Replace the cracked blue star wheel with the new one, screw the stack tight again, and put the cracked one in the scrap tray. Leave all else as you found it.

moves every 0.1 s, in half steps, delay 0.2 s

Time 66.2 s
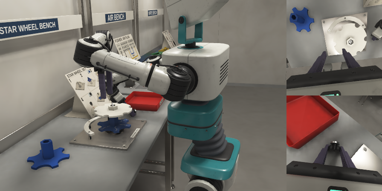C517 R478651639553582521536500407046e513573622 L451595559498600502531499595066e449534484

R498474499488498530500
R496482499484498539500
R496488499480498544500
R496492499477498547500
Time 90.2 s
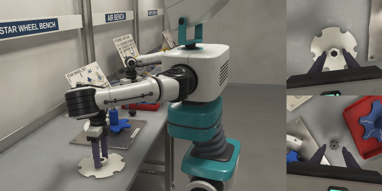C517 R477640639500600500581500559066e552565650 L448651504498600503529498596066e452560431

hold
hold
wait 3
L500478500
L501452503e503474497
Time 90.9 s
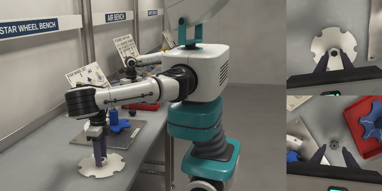C517 R477640639500600500581500559066e552565650 L448650504498600503529498596044e452560431

L501426513
L505410526
L506404543
L508410559500502500500
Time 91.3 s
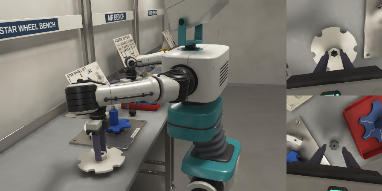C517 R477640639500600500581500559066e552566650 L448641505498600503529497596044e453556431

L508424577
L506434587
L508442594e482460594
L508446598500502500500e488462599
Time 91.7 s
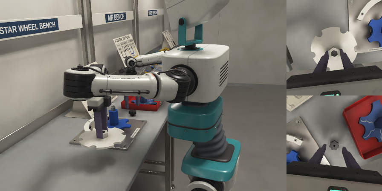C517 R477640639500600500581500559066e552565650 L449622517498600503529498596044e449548441

L509452601e495470599
L509456601e500476595
L507458600e507478595
L508462603e515482597
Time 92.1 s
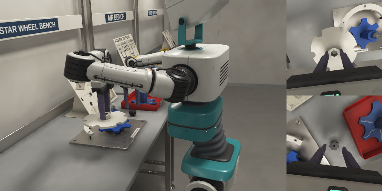C517 R477640639500600500581500559066e552565650 L451611538498600502530499595044e446540463

L508468604502502501500
L508474604
L509484605
L510498599
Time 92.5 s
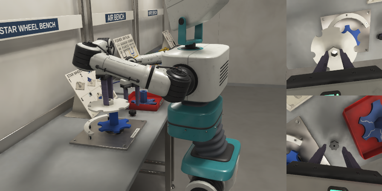C517 R477640639500600500581500559066e552565650 L452603557499600502530498595044e449536485

L506516571
L501524541
L498516516
L499506504
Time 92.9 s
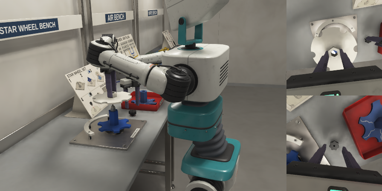C517 R477640640500600500581500559066e552565650 L454602580499600502531498595044e456538505

hold
hold
R500516500 L501514498
R500534500 L501528498
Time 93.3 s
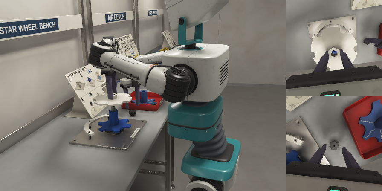C517 R476640639500600500581500559066e552565650 L454604583498600503531498595044e456540507

R501546498 L501536498
R500546500 L500534500
R500540500 L500528500
R501528498500500500465 L500522500
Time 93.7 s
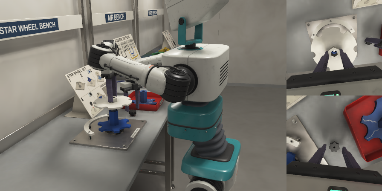C517 R476645639500600500581500559066e551568650 L454609582498600503531498595044e456542506

R501514498 L500522500
L500522500
R500500500 L502520501
L500516500
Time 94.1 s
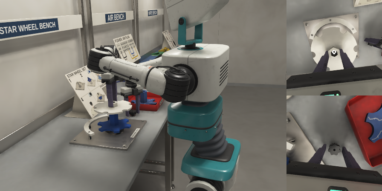C517 R477652639500600500581500559065e551570649 L454615582498600503531498595044e455545506

L500510500
hold
hold
R499478502 L500504500500500500522
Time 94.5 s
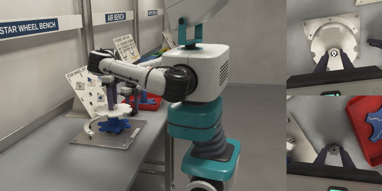C517 R477652639500600500581500559047e551570649 L454619582498600503531498595044e455547507

R498454499500498500500 L500500500
R495426496500490500500 L503480499
R496408490499478497500 L503454497
R490400477501464498500 L502426490
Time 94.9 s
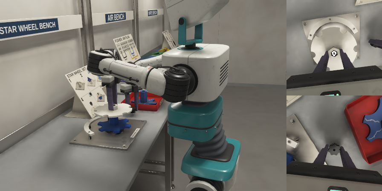C517 R476648639500600500581500559047e551568650 L454619582498600503531498595044e455547507

R484406459500454500500 L497416475e501450477
R477416443500450500500 L492430445
R471428432500450500500 L489450416
R465444421501450498500 L487470398
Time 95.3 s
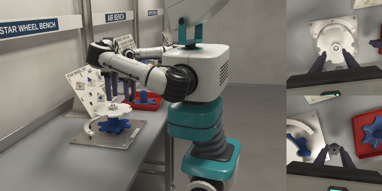C517 R474625632500600500560500580047e549561649 L454603579498600503531498595066e455539504

R464456412501448498500e441474470 L484484394
R465464410498448499500e442476468 L485492393e479494397
R465466410497450501500 L486496391e486494395
R464470408499450502500 L486496391
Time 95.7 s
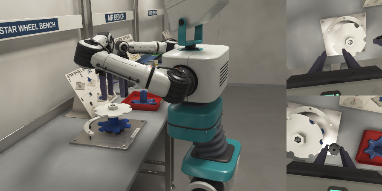C517 R467615617501600501529499596047e538555644 L452598560497600504531497595066e449535483

R463474405500450500500 L486498391
R461476409500456500500 L486494391
R465484415499466502500 L487496389
R474496436499482502500 L485498393
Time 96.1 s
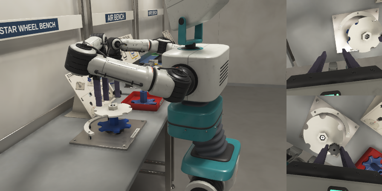C517 R459607594501600500487500599047e524552635 L448596533498600504531497595066e448535460

R482506458 L486498402e528516410
R492508482 L490498423e526510431
L495498448
L498500473
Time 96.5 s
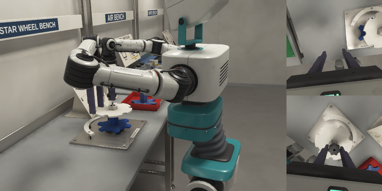C517 R454607581500600500475500597047e515551626 L446596511498600504531497595066e452539438

R499500502500498500500
hold
hold
R500500500
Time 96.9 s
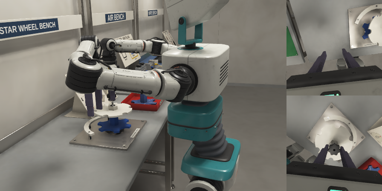C517 R454607581500600500474500597047e515551626 L445595506498600503531497595066e455541431

R503506499
R503510499
R503512499
R503512499
R503510499
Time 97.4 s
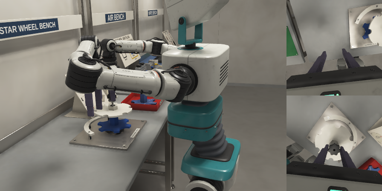C517 R454608581500600500474500597047e515551626 L445595506498600503531498595066e455540432

R500510500
R500510500
R500510500
R500510500
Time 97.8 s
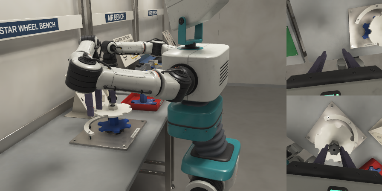C517 R454610581500600500474500597047e515553626 L445595506498600503531498595066e455540432

R500510500
R500506500
hold
hold
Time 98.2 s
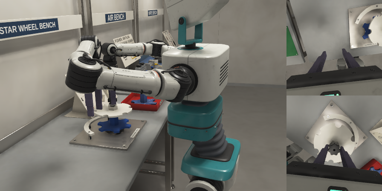C517 R455613581500600500474500597047e515554626 L445595506498600503531498595066e455540432

hold
R500504500500508500500
R500504500500546500500
R500504500500588500500
R500504500500608500500
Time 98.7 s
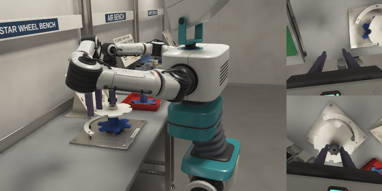C517 R454613581500600500481500598047e515554626 L445595506498600503531498595066e455540432

R500504500500612500500
R500504500500612500500e502490501
R500506500500612500500
R500506500500612500500
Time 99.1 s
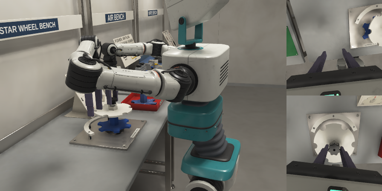C517 R454613582500600500547500588047e515553626 L445595506498600503531498595066e455540432

R502504501500612500500
R502506501500612500500
R502506501500612500500
R502506501500612500500
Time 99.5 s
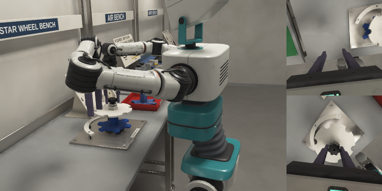C517 R455613582500600500599500514047e515552626 L445596506498600503531498595066e455540432

R502506501500612500500
R503506499500614500500
R504506500500614500500e502490501
R504506500500612500500e504488501
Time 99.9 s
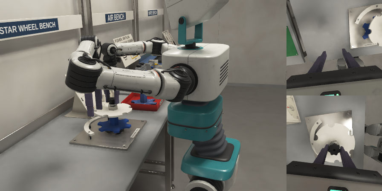C517 R455613583500600500577500436047e515551626 L445595506498600503531498595066e455540432

R504506500500610500500
R504506500500612500500
R503506499500612500500
R503506499498612499500
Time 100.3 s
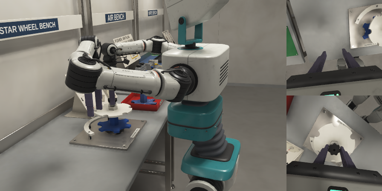C517 R456613582499600500504500400047e516549626 L445596506498600503531498595066e455540432

R503506499498612499500
R503506499498612499500
R503506499498612499500
R503506499498612499500e503488499
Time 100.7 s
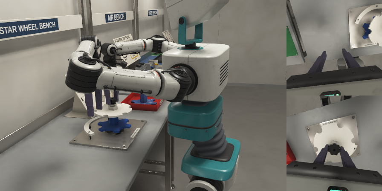C517 R456613581499600500428500430047e516547626 L445595506498600503531498595066e455540432

R503506499498612499500
R503506499500612500500
R503506499500604500514
R501506498500566500510
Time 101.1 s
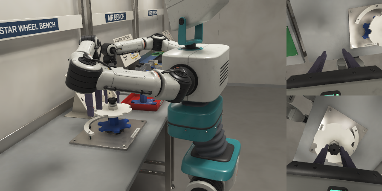C517 R456613581500600500400500507047e516545625 L445595506498600503531498595066e455541432

R501506498500524500500
hold
R500500500500492500500
R500498500500454500500
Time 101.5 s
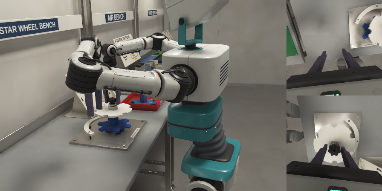C517 R455614580500600500411500545057e516544625 L445595506498600503531498595066e455541432

R500498500500412500500
R500500500500392500500
R500502500500390500500
R500500500500390500500
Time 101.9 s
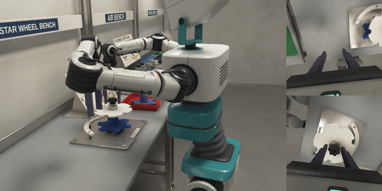C517 R456613581500600501400500502057e516545625 L445595506498600503531498595066e455541432

R500500500500388500500
R500500500500388500500
R500500500500390500500
R501500498498390499500
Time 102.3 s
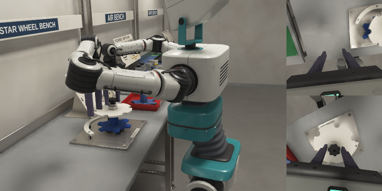C517 R456613581500600500424500435057e516547626 L445595506498600503531498595066e455541432

R501502498498388499500
R500502500500388500500
R499500502500390500500
R500500500500390500500e500500500
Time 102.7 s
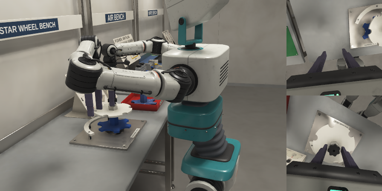C517 R456614582500600500508500400057e516550626 L445595506498600503531498595066e455541432

R501500498500388500500
R501500498500388500500
R500500500500388500500
R500502500500390500500
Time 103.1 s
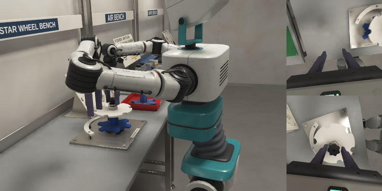C517 R456613582500600500579500439057e515550626 L445595506498600503531498595066e455541432

R500500500500390500500
R500500500500388500500
R500500500500388500500
R500500500500390500500
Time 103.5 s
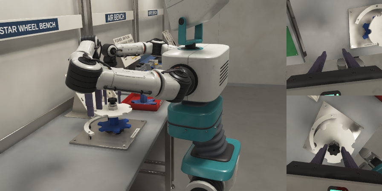C517 R455614582500600500598500518057e515552626 L445595506498600503531498595066e455541432

R500500500500390500500
R500500500501388498500
R500500500501396498500
R500500500500436500500
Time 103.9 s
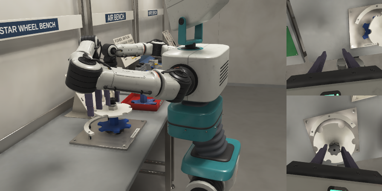C517 R454614581500600500561500579057e515553627 L445595506498600503531498595066e455541432

R500500500500478500500
hold
R500500500500500500476
hold
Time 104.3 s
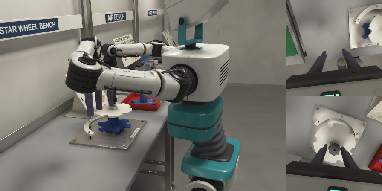C517 R455614581501600500516500599057e515554626 L445595506498600503531498595066e455541432

hold
hold
hold
hold
hold
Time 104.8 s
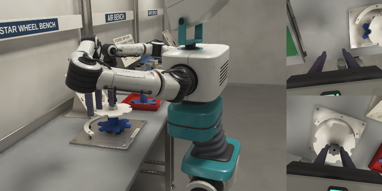C517 R455614581500600500516500599046e515554626 L445595506498600503531498595066e455541432

hold
R499500497500546500500
R499500497500594500500
R498500499500610500500e502488501
R500500500500610500500
R500500500500612500500
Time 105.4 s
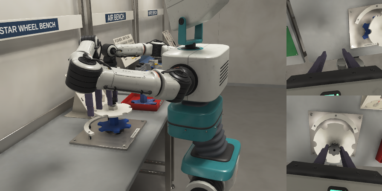C517 R454614581501600500548500588046e515554626 L445595506498600503531498595066e455541432

R499500502500612500500
R499500502500610500500
R499498502500612500500
R501498503500612500500
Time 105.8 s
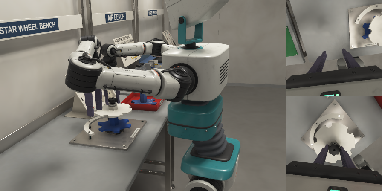C517 R455614582500600500597500524046e515552626 L445596506498600503531498595066e455540432

R501500503500612500500
R504500501500612500500
R504500501500612500500
R504500501501610498500e503486499
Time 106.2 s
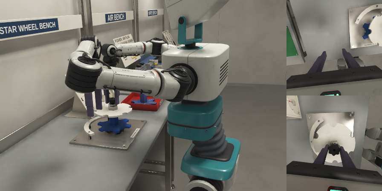C517 R455614582500600499588500453046e515551626 L445596506498600503531498595066e455540432

R504500501501610498500
R504500501501612498500
R504500500501612498500
R504500500500610500500
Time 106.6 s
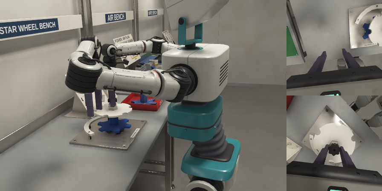C517 R456614582499600500514500401046e516549626 L445596506498600503531498595066e455541432

R503500497500610500500
R503500497501612498500
R503500497500612500500
R504500495500610500500
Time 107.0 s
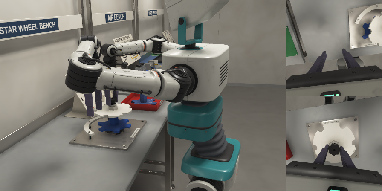C517 R456614582499600500436500423046e516548626 L445595506498600503531498595066e455540432

R502500494498610499500
R501500496498610499500
R501500496500604500514e500484496
R500500496500564500511
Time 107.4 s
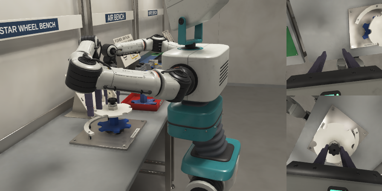C517 R456614581500600500400500497046e516546626 L445595507498600503531498595066e455540432

R500500496498522499500
hold
hold
hold
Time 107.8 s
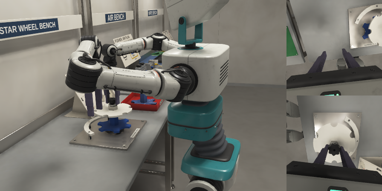C517 R455614581500600501411500545047e516544625 L445595506498600503531498595066e455540432

R500500500500492500500
R500500500500454500500
R500500500500412500500
R501500503500392500500
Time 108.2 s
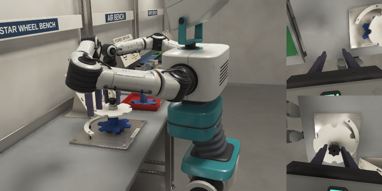C517 R455614580500600500410500543057e516544625 L445595506498600503531498595066e455540432

R499500502500390500500
R500500500500390500500
R500500500500388500500
R500500500499388502500
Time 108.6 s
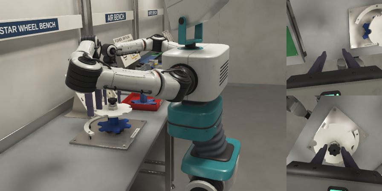C517 R456614581500600500404500471057e516546626 L445595506498600503531498595066e455540432

R500500500499390502500
R502500501500390500500
R500500500500388500500
R500500500500388500500
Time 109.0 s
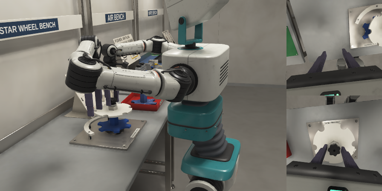C517 R456614582500600500457500410057e516549626 L445595506498600503531498595066e455540432

R501500498500390500500
R501502498500390500500
R500502500500388500500
R500500500500388500500
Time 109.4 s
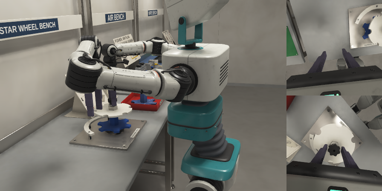C517 R456614582500600500538500408057e516550626 L445595506498600503531498595066e455540432

R500498500500390500500
R500500500500390500500
R500500500500388500500e502498501
R500500500500388500500
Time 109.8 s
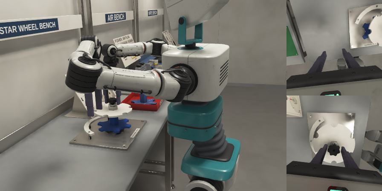C517 R455614583500600500590500457057e515552626 L445595506498600503531498595066e455540432

R500500500500390500500
R500500500500390500500
R499500502500388500500
R500500500500388500500
